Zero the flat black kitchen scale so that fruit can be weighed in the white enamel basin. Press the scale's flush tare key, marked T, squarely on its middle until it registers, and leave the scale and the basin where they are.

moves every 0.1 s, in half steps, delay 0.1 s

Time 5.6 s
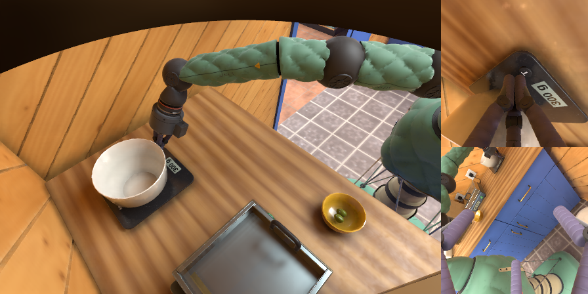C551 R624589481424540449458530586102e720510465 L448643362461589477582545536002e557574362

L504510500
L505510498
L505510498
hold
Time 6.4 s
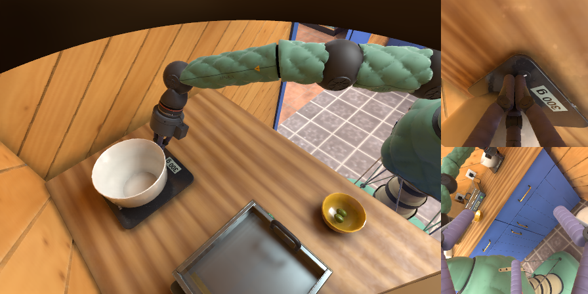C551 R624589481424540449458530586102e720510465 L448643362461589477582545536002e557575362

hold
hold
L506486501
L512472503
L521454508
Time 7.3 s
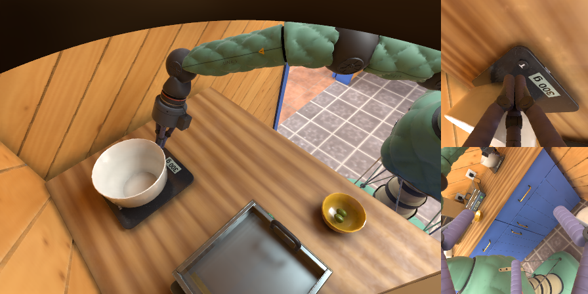C551 R624589481424540449458530586102e720510465 L452634364461589477582545536002e561557360

L563436535500500500540
L558448532501500498540
L548458525501500498540
L535470519501500498540
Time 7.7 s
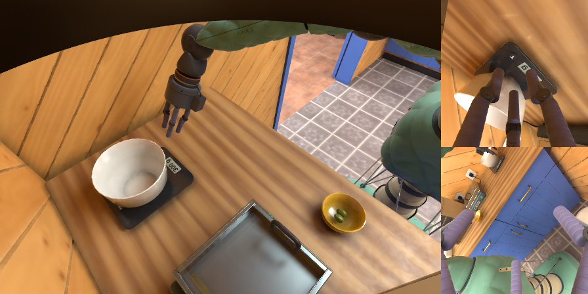C551 R624589481424540449458530586102e720510465 L462624370461589477582545536054e567543359

L527478513501500498539
hold
L510490502
L506494501500500500500
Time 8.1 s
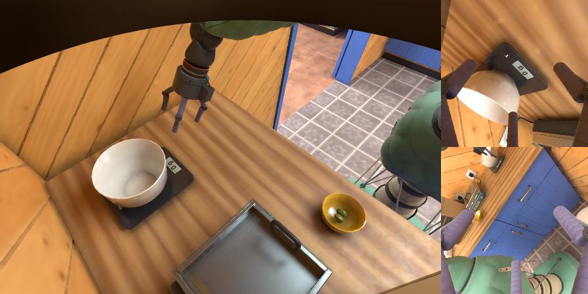C551 R624589481424540449458530586102e720510465 L466621372461589477582545536102e569539359

hold
hold
hold
hold
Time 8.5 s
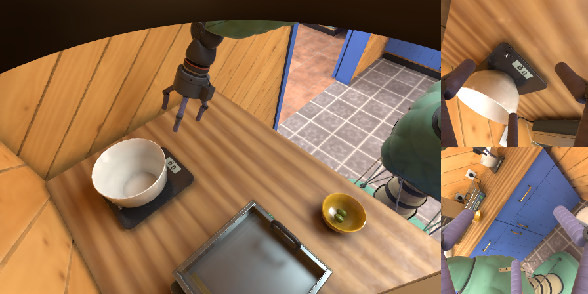C551 R624589481424540449458530586102e720510465 L466621372461589477582545536101e569539359

hold
hold
hold
hold
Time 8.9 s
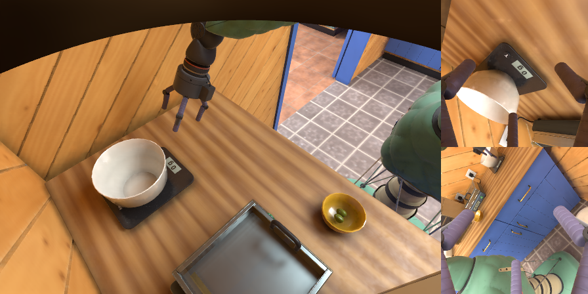C551 R624589481424540449458530586102e720510465 L466621372461589477582545536101e569539359

done
